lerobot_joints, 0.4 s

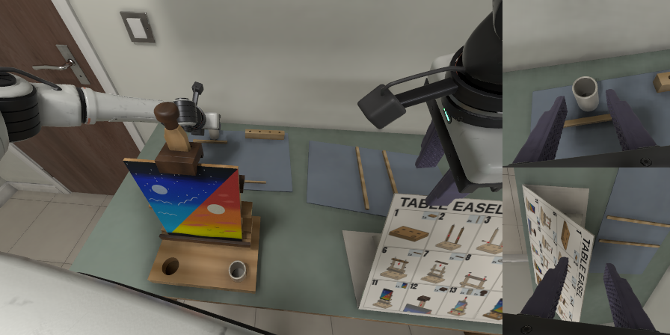R joints 138 30 -113 122 -72 92 -15, 386 -188 1124, 27 -35 -90, 96 15 23, 49. L joints 86 41 -117 77 -138 39 81, 700 330 873, 69 13 -71, 18 -98 0, 54. Torso joints 400. Base. Head 15 50. Camera 145 20 1364, 62 17 -77, 26 -97 0
{"right_j1.pos": 137.9, "right_j2.pos": 30.1, "right_j3.pos": -112.6, "right_j4.pos": 122.0, "right_j5.pos": -71.7, "right_j6.pos": 92.2, "right_j7.pos": -15.5, "right_grip.pos": 38, "left_j1.pos": 86.4, "left_j2.pos": 41.1, "left_j3.pos": -116.5, "left_j4.pos": 76.7, "left_j5.pos": -138.2, "left_j6.pos": 39.4, "left_j7.pos": 81.0, "left_grip.pos": 42, "t1.pos": 399.8, "forward.pos": 0.0, "left.pos": 0.0, "turn_left.pos": 0.0, "pan.pos": 15.0, "tilt.pos": 49.9}

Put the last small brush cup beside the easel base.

{"right_j1.pos": 137.9, "right_j2.pos": 29.6, "right_j3.pos": -112.7, "right_j4.pos": 121.9, "right_j5.pos": -71.8, "right_j6.pos": 92.4, "right_j7.pos": -15.3, "right_grip.pos": 38, "left_j1.pos": 85.7, "left_j2.pos": 40.6, "left_j3.pos": -116.3, "left_j4.pos": 75.5, "left_j5.pos": -138.7, "left_j6.pos": 38.9, "left_j7.pos": 81.2, "left_grip.pos": 50, "t1.pos": 399.8, "forward.pos": 0.0, "left.pos": 0.0, "turn_left.pos": 0.0, "pan.pos": 15.0, "tilt.pos": 49.9}
